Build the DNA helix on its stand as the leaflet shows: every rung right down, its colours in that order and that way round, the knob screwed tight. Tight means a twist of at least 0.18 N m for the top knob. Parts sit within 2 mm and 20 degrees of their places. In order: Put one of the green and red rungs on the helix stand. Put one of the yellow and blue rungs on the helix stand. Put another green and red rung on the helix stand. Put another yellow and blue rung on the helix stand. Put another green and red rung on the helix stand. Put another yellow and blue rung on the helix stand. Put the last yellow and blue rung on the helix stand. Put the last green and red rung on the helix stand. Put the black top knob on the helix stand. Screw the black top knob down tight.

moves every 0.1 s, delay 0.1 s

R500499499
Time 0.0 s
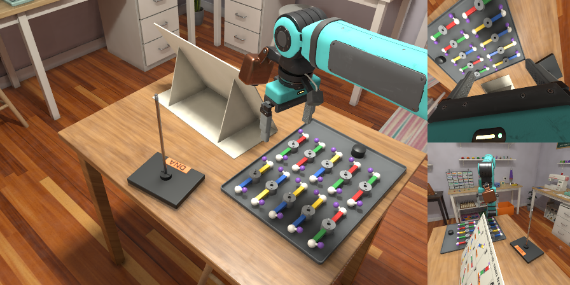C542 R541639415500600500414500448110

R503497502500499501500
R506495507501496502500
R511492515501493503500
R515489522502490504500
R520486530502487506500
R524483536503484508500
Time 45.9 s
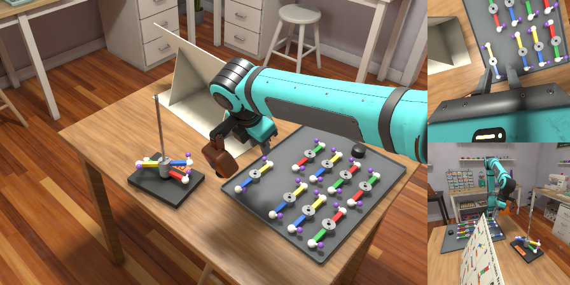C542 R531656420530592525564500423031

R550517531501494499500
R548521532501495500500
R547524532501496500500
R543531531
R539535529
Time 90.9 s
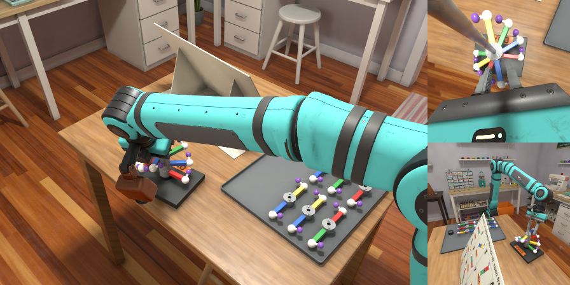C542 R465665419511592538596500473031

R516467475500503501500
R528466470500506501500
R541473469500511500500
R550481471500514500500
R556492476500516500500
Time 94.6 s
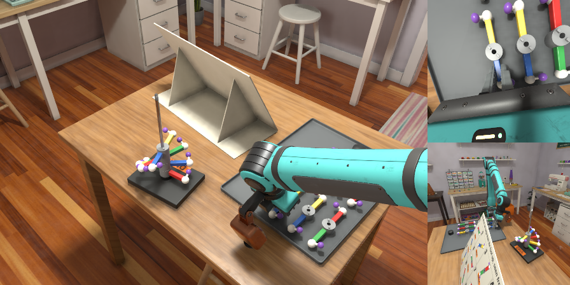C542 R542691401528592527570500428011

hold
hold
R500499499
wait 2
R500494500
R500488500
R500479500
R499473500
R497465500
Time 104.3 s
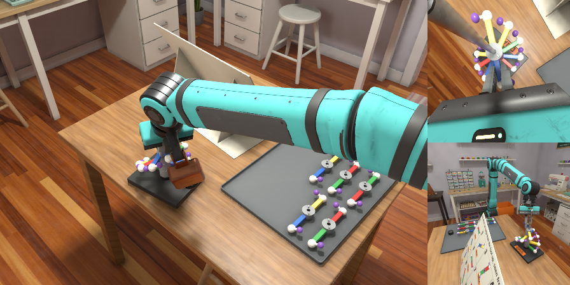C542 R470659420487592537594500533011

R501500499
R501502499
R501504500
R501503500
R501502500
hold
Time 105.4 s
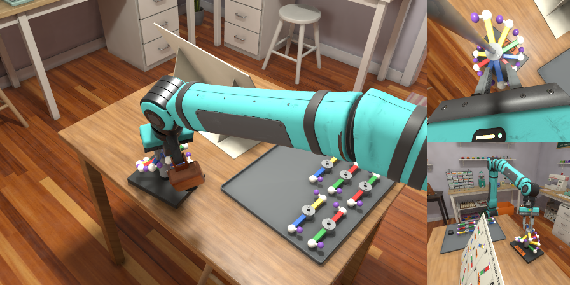C542 R470661420487592537594500533031

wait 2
R502492498
R503484496
R505473493
R509466490500501500500
R521464485499505500500
R535467482498511500500
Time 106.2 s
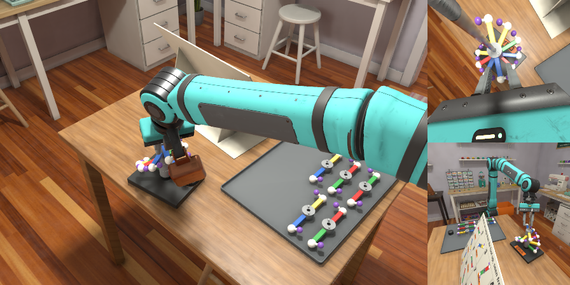C542 R471655418487592537594500533031

R548474481497517500500
R556483483497520499500
R560492487497522499500
R561497489497522499500
R562502491497523500500
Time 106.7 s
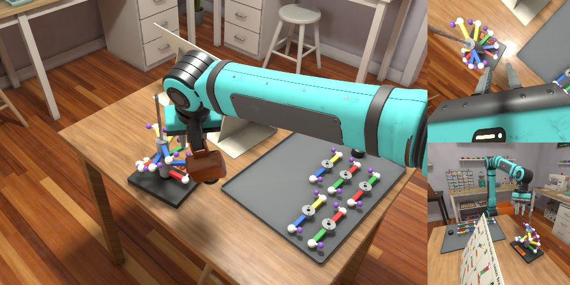C542 R490644410495593536599500511031

R563504492497522500500
R564506494497522500500
R564508495497521500500
R563510497497521500500
R562511498497520500500
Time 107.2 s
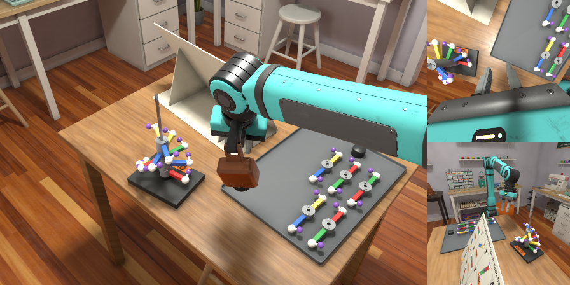C542 R514645407505594532598501482031

R561513499497519500500
R561514499497518500500
R560516500498517500500
R560517501498516500500
R560519501498515501500
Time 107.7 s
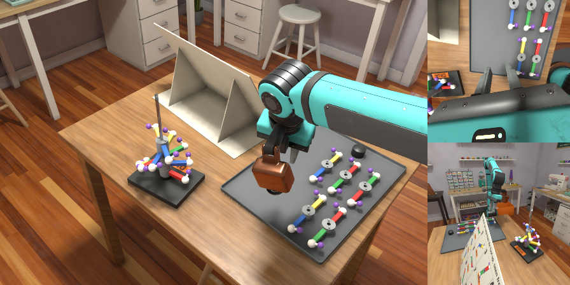C542 R543652406513596525588500452031

R559520502498515501500
R558522503499513501500
R556525504499512500500
R555527505499510500500
R554529505499509500500
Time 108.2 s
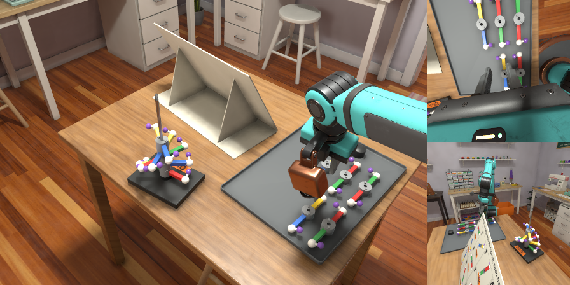C542 R568661407516597519576500435031

R551533505500506500500
R547535506500504500500
R539536505
R529535504500501499500
R518530502
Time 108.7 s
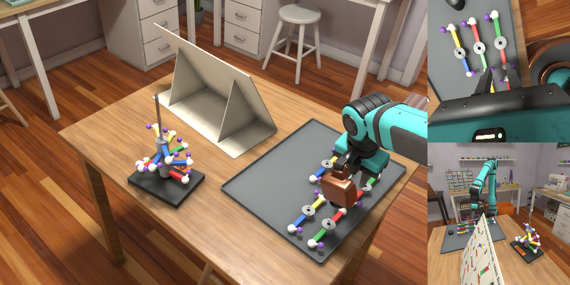C542 R589676409517597517570500428031

R509524500
R504520500
R501518500
R500516500
R500513499
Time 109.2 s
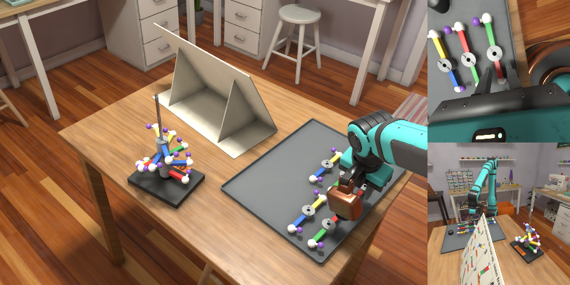C542 R594687410518597517570500428031

R500509499
R500506499
hold
hold
hold
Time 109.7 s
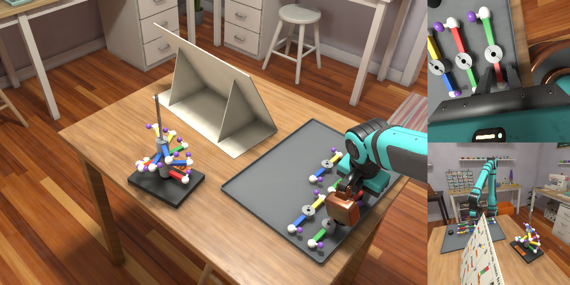C542 R593691410518597517570500428031

R500499499500500500469
hold
hold
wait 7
R499499499
hold
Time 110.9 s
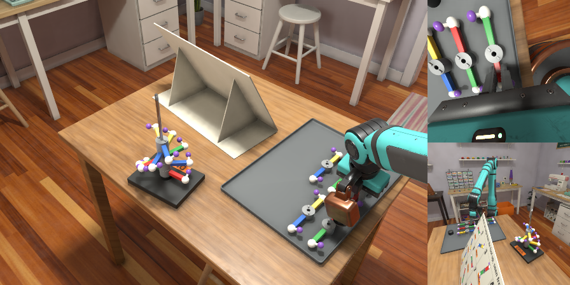C542 R593691410518597517570500428011

hold
hold
R500494499
R500488499
R498479498
R495472498
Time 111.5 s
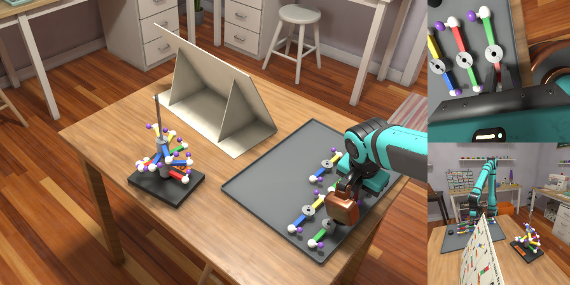C542 R593690410518597517570500428011

R491464496
R486458495
R478453494
R471449493500501500500
R465448492500502500500
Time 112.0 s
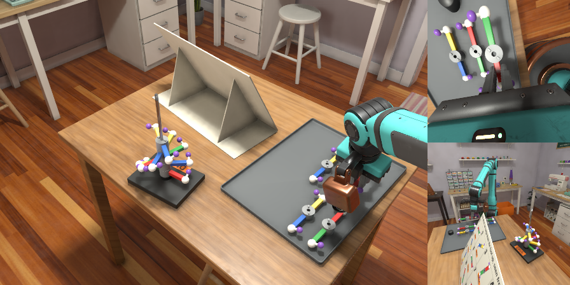C542 R589675409518597517570500428011

R461449491500504500500
R456452492500506501500
R453455494500508501500
R450459496500510501500
R449461497500511500500
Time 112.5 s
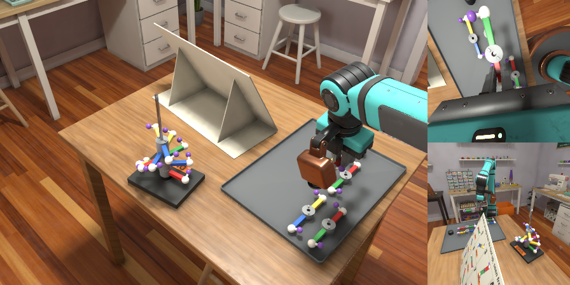C542 R571654406519597516565500424011

R447463499500512500500
R446465500500513500500
R445468503500514500500
R444470504500515501500
R443472506500515501500
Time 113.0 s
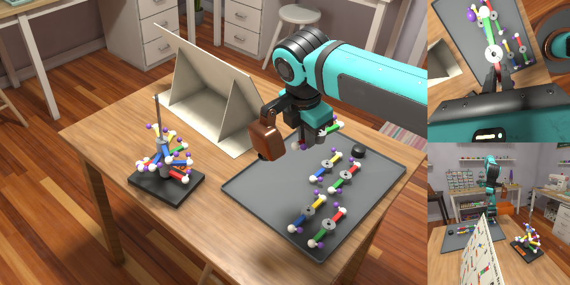C542 R549638406522597512550500413011

R443473507500516501500
R442475508500517500500
R441476509500518500500
R441478510500519500500
R441479512500520500500
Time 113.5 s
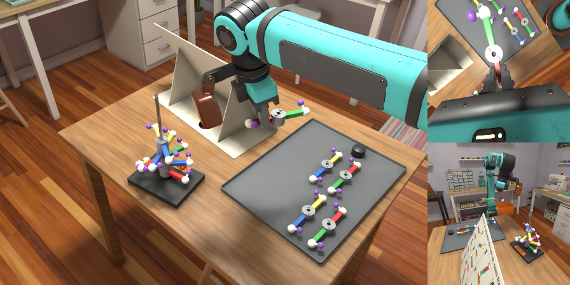C542 R524627409524597507527500404011

R441481514500521500500
R441483515500521501500
R442485517500522501500
R443487518500522501500
R444489519500523500500
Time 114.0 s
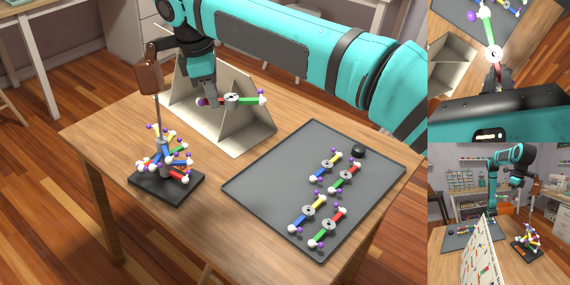C542 R499619415524597500497500400011

R446491520499523500500
R449493520499523500500
R452495521500522500500
R458498520500521500500
R464501518500519500500
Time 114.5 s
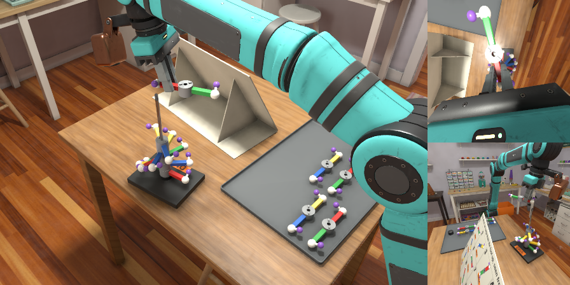C542 R475615424523597491463500407011

R470504516500515501500
R476507513500511501500
R483508509500507500500
R491509505
R497507502500501500500
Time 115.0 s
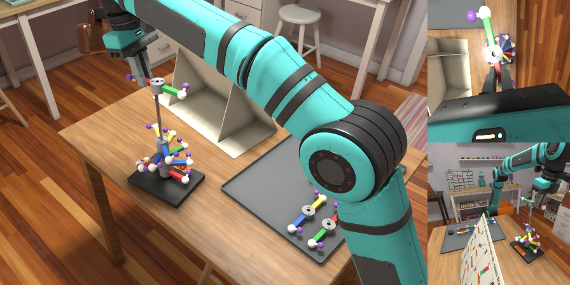C542 R462618431520597486444500417011

R500505501
hold
hold
hold
hold
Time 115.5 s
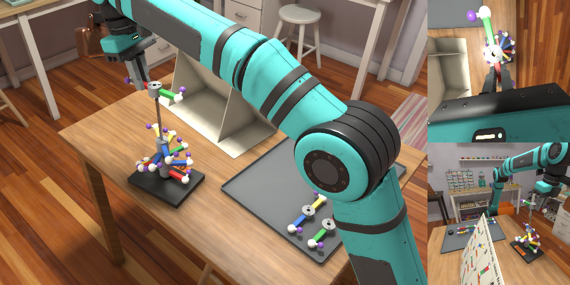C542 R460620432520597486444500417011

hold
hold
R503498500
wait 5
R501500499500499500500
R501502499
R502504500
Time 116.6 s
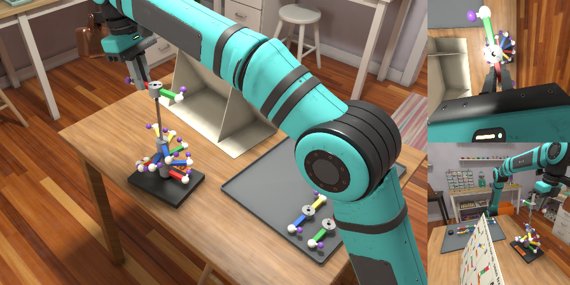C542 R461620432520597486444500417011

R502505500
R502505500
R501505500
R501504500
hold
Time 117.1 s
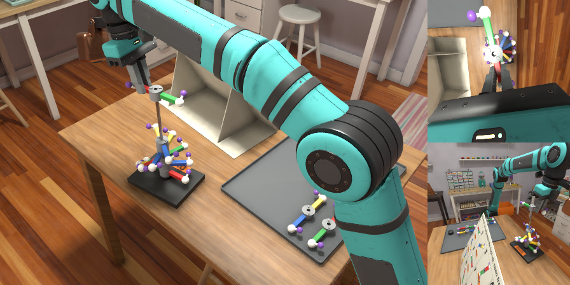C542 R461623432520597486444500417011

R502501500
hold
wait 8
R501499500
R501500500
R501502500
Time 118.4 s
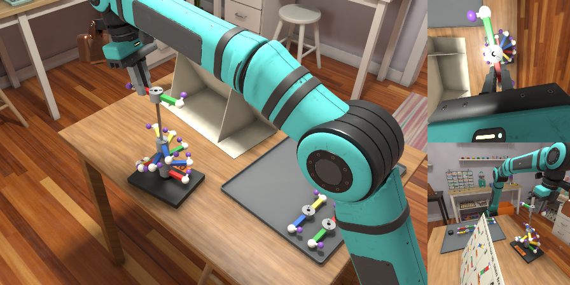C542 R461624432520597486444500417011

R501503500
R501503500
R502502500
R502502499
hold
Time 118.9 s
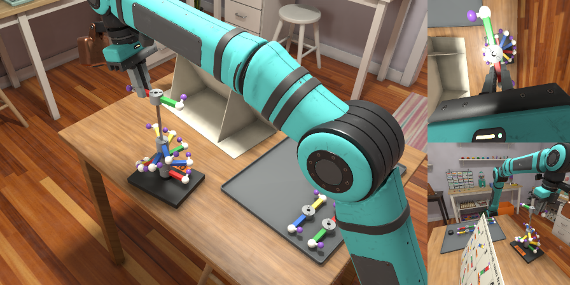C542 R461625432520597486444500417011

hold
hold
hold
R501498500
hold
R501500500
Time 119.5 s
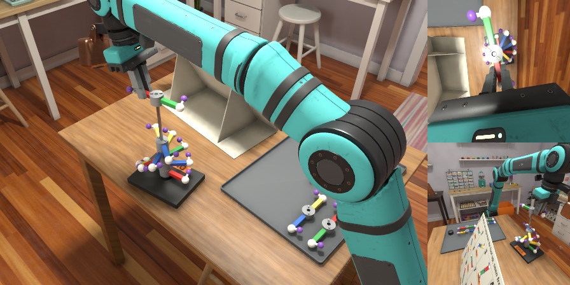C542 R461626432520597486444500417011

R502502500
R502505500
R502507500
R501511500
R501515500
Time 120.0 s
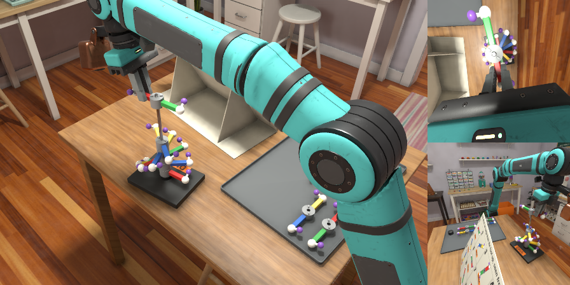C542 R461628432520597486444500417011

R501522499
R502528500
R501535499
R501538499
R501536499
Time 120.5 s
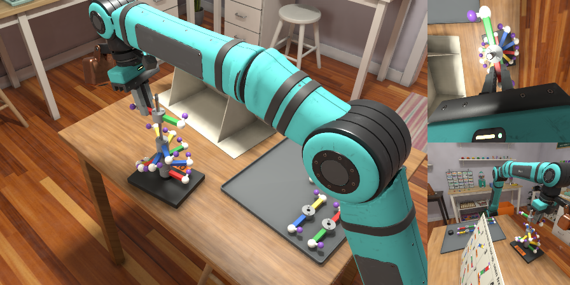C542 R461640432520597486444500417011

R502530500
R502522500
R502516500
R502509500
hold
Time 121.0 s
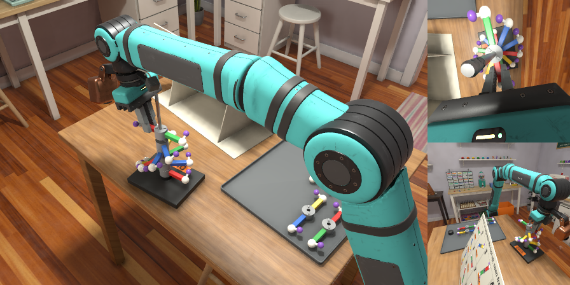C542 R461652432520597486444500417011

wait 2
R501501500
R501502500
R501504500
hold
R502502500
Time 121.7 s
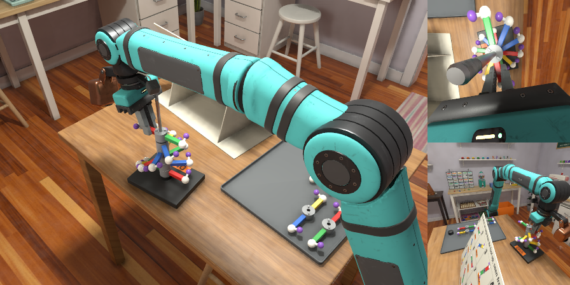C542 R461654432520597486444500417011

R502501500
hold
R501500500
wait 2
R501500500500500501520
hold
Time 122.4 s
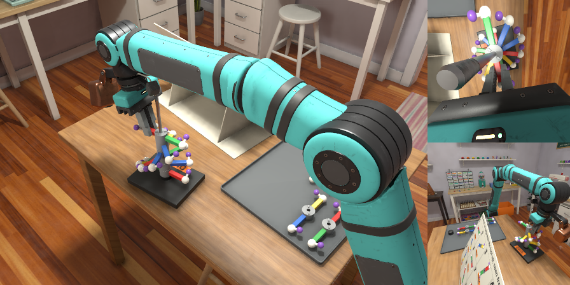C542 R461654432520597486444500417012

hold
R502497499
hold
hold
hold
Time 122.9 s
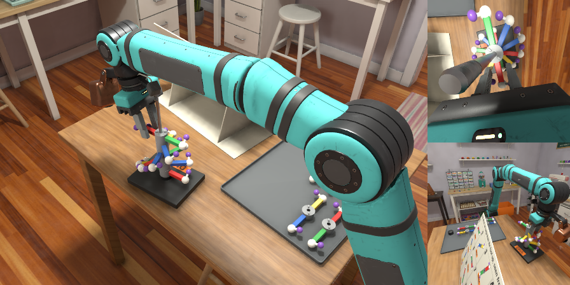C542 R461654432520597486444499417031

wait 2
R500492500
R499484501
R497473501
R495464500500499500500
R489457492500496500500
R484453482500491500500
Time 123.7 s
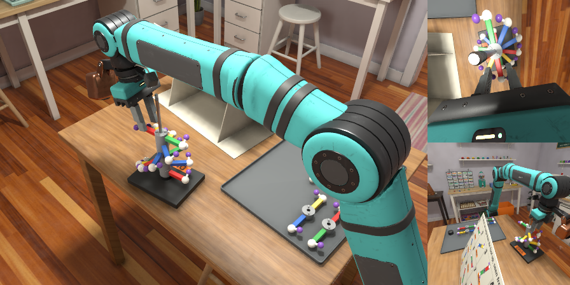C542 R460647432520597486444499417031

R485458471500485500500
R491467463500481500500
R501478460500478500500
R509486460500477500500
R518493461500477500500
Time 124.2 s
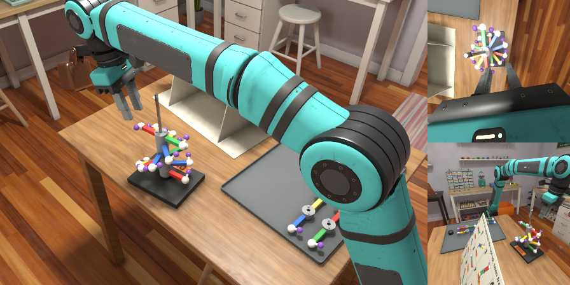C542 R454632421522597491463500407031

R525497462500477500500
R532500463500478500500
R538503465500478500500
R544507467500478500500
R549510468500478500500
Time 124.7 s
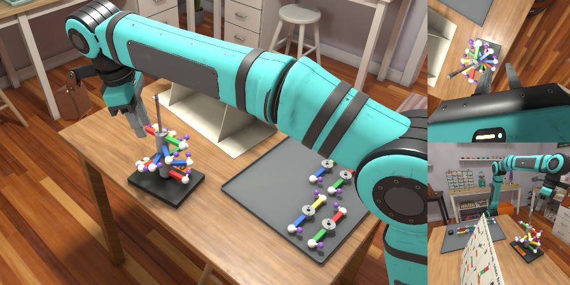C542 R464631405524597499497500400031

R552511470500478500500
R553513472500479500500
R554514475500481500500
R555516478500482500500
R556517480500483500500
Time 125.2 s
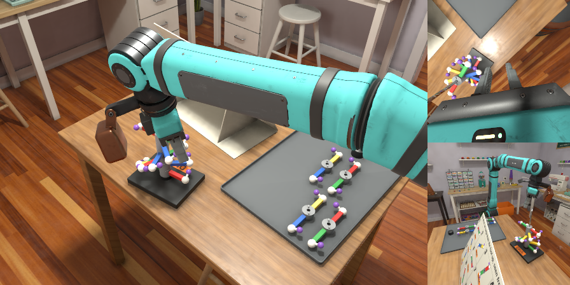C542 R486637392524597507529500404031

R557518482500484500500
R558519484500485500500
R558520486500486500500
R558522488500487500500
R557523489500488500500
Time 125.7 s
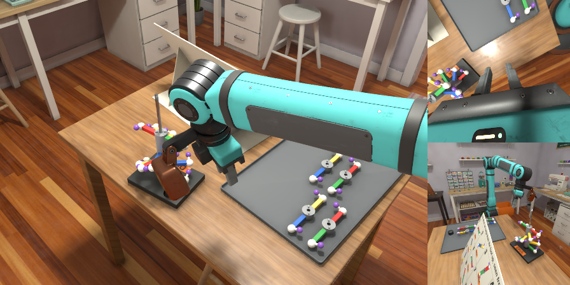C542 R510645384521597513551500414031

R557524490500489500500
R556525491500490500500
R555527493500491500500
R553529495500492500500
R552532497500494500500
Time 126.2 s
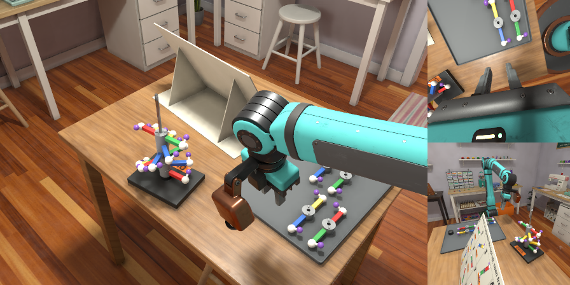C542 R534656380518597516564500423031

R551534498500495500500
R548537500
R544540501
R535540502
R526537501500500499500
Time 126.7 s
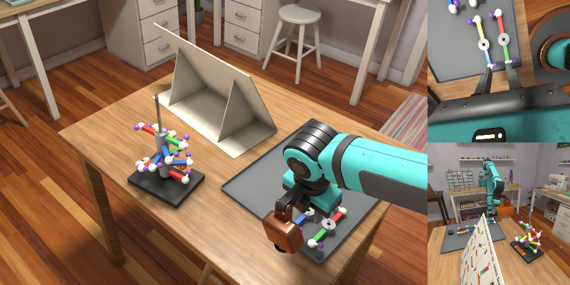C542 R555672380517597517570500428031

R516529501
R509524500
R505519500
R502518500
R501515499
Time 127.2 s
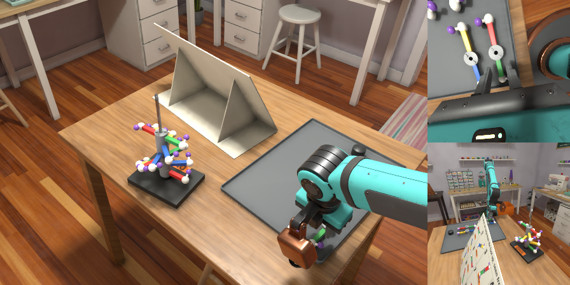C542 R562685380518597517570500428031

R500513500
R500509499
R500507499
hold
hold
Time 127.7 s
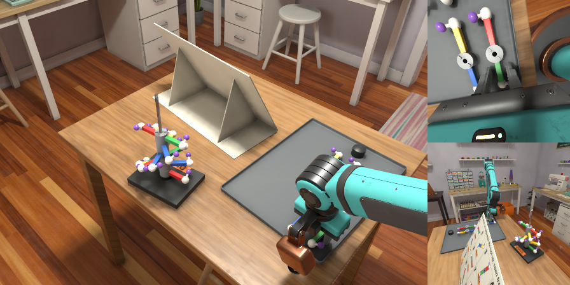C542 R562691380518597517570500428031

hold
R501499500500500500469
hold
hold
R500499499
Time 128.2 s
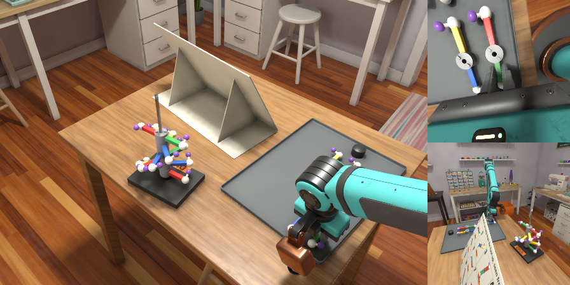C542 R562691381518597517570500428011

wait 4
R499499499
hold
hold
hold
R500494499
